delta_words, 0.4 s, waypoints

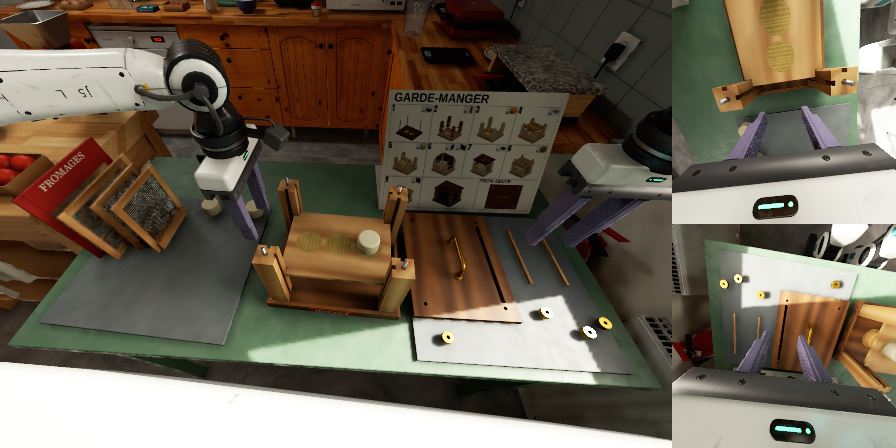R 362 345 236, -1 100 1, -100 -1 6, 50. L -157 384 307, 0 100 0, -11 0 -99, 65. Base. Head 6 53. Camera 543, 0 80 61, 100 0 0

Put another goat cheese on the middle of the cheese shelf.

R right 0 tipaway 0 L left 60 down 51 away 120 tipaway 0 open 3 E500500
